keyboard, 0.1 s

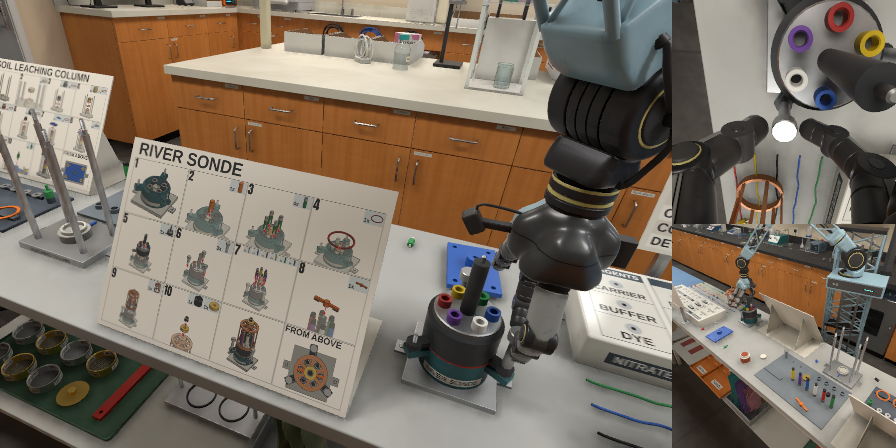R 250 347 347, 0 100 0, 35 0 94, 29, tips 0 -27 176, 30 123 158, 0 25 178, -30 125 157. Base. Camera 480, 3 51 86, 100 -6 0

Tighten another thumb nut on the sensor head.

> x12 thumb 0 3 -1
